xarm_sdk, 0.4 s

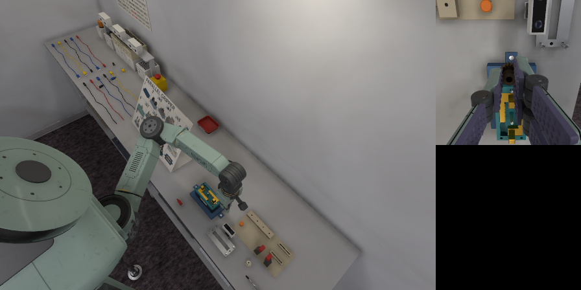R 568 -200 143, -1 1 -100, -99 12 1, 10. Base. Camera 232 -424 1094, 45 39 -81, 68 -73 3
arm.set_servo_cartesian([568.0, -199.5, 142.7, 179.6, 0.5, -96.7])
arm.set_gripper_position(74)
base.move(0.0, 0.0, 0.0)

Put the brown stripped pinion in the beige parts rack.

arm.set_servo_cartesian([563.0, -295.2, 135.1, 180.1, -0.1, -96.2])
arm.set_gripper_position(0)
base.move(0.0, 0.2, 0.0)
